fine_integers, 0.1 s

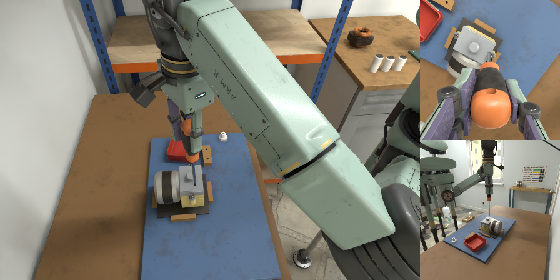R 667 -106 274, 0 0 -100, -36 93 0, 31. Camera 710 239 632, -16 -67 -73, -97 23 0
66678,-10615,27434,-5725,30862,67,3111

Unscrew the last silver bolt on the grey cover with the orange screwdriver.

66128,-11614,27434,1774,31329,55,2056
